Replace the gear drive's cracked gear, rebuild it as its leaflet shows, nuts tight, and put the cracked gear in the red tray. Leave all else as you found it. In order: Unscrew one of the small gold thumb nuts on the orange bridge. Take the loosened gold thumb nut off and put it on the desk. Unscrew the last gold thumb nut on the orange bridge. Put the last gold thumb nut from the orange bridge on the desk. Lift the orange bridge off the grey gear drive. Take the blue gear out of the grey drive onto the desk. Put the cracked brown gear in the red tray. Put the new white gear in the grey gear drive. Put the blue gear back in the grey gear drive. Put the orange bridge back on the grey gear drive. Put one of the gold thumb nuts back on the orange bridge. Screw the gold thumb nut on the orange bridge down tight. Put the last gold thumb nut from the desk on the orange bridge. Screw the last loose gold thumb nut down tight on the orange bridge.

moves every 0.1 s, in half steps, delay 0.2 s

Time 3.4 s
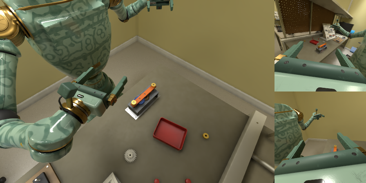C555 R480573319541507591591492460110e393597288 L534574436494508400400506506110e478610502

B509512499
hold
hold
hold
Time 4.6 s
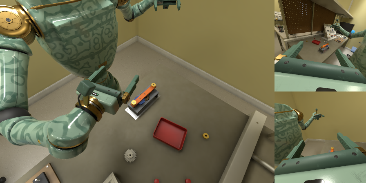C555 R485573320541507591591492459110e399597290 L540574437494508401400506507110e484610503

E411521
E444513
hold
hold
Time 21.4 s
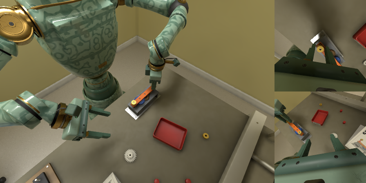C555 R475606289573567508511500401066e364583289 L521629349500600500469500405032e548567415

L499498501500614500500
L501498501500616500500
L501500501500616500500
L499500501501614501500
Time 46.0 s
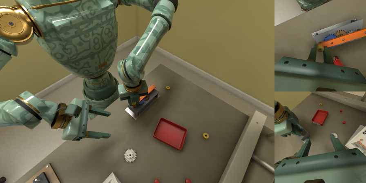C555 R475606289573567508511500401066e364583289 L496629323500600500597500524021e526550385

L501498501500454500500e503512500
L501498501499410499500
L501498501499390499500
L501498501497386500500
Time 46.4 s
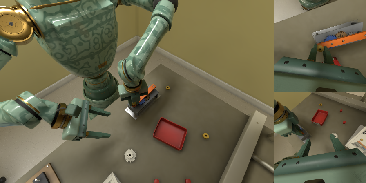C555 R475606289573567508511500401066e364583289 L496629323500600500589500546021e526552385

L500498500497384500500
L500498500497384500500
L500498500497386500500
L499498499497386500500
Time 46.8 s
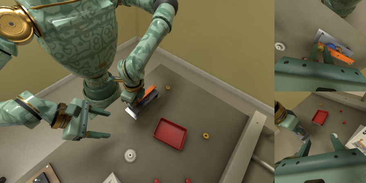C555 R475605289573567508511500401066e364583289 L496629323500600500525500597020e527554385

L499498499497386500500
L499498499497384500500
L500498497494384500500e507522507
L500498497494386500500
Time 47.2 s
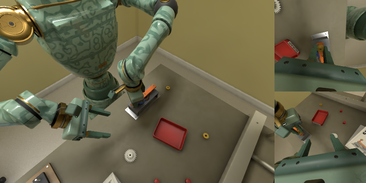C555 R475605289573567508511500401066e364583289 L496629323500600501444499583020e527557386

L498498496496386499500
L500498494496386499500
L500498494496386499500
L501496496496384499500
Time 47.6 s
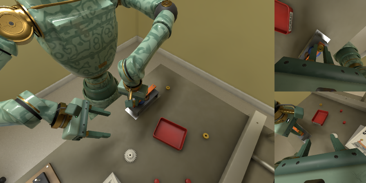C555 R475605289573567508511500401066e364583289 L496629324500600501401499513020e528562387

L501496496496384499500
L503496494496386499500e500528503
L503496494496386499500
L503496494496384499500
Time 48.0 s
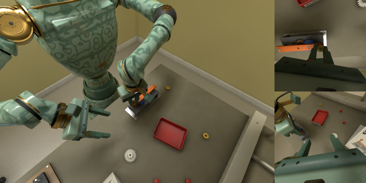C555 R475605289573567508511500401066e364583289 L496629324499600501425500434020e528566387

L503496494496384499500
L503496494496386499500
L503496494496386499500
L501496496496386499500
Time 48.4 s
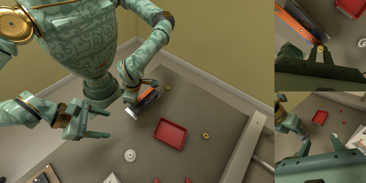C555 R475605289573567508511500401066e364583289 L495629323500600501499501400020e528572388

L503496497496386499500e497514503
L503496497496392499500
L503496497496432499500
L503496497496474499500
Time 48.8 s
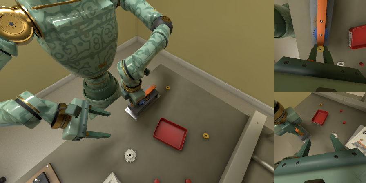C555 R475605289573567508511500401066e364583289 L496629323500600501574501432020e527576388

hold
hold
L501496499499502499515
L501496499499502499512
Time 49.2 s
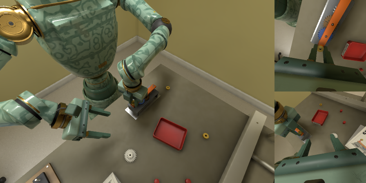C555 R475605289573567508511500401066e364583289 L496629323500600501586501450020e526577388

hold
hold
L500498500500508500500
L500498500500548500500
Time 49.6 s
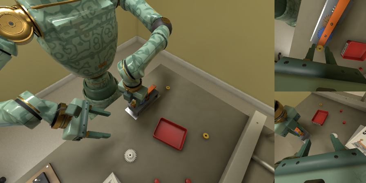C555 R475606289573567508511500401066e364583289 L496628323500600500586500449032e527576388

L499500501500590500500
L499500501501610499500
L499498501501614499500
L499498501501616499500
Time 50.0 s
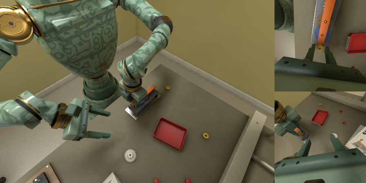C555 R475606289573567508511500401066e364583289 L496628323500600500556500417032e528572388

L500500503503616500500
L501500501503614500500
L500498500503614500500
L499498501500614500500e501484496
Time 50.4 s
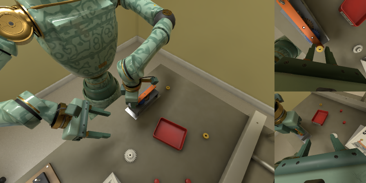C555 R475606289573567508511500401066e364583289 L496628323500600500485500401032e528568387

L499498501500614500500
L501498501501614499500
L500498500503616500500
L499500501503616500500
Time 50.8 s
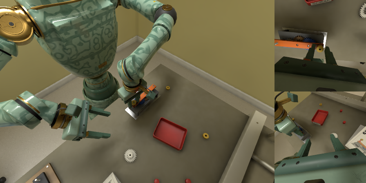C555 R475606289573567508511500401066e364583289 L496628323500600500411500454032e528562387

L500500503500614500500
L500498503500614500500
L501498501503614500500
L500500500503614500500e496490496
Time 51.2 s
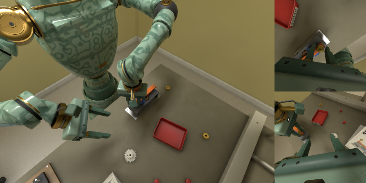C555 R475606289573567508511500401066e364583289 L496628323500600500404500526032e528558386

L500500500503614500500
L499498501501616499500
L499498501501616499500
L499500501503614500500
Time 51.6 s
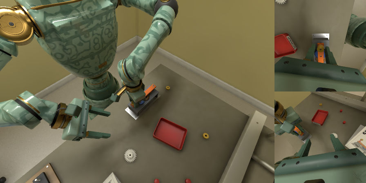C555 R475606289573567508511500401066e364583289 L496628323500600500465500594032e527554386

L500498500503614500500
L500498503501614501500
L500498503501614501500
L501500501503614500500
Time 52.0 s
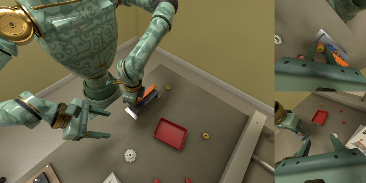C555 R475606289573567508511500401066e364583289 L496628323500600500547500588032e526551385

L500500500501608499500
L500498500501568499500
L499498501500526500485
L499498501500504500500
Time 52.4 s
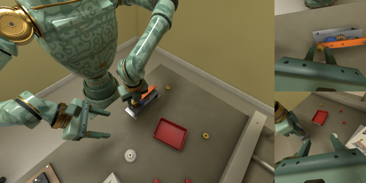C555 R475606289573567508511500401066e364583289 L496628323500600499596500529032e526549385

hold
hold
L501500501500492500495
L501500501500452500500e503514500
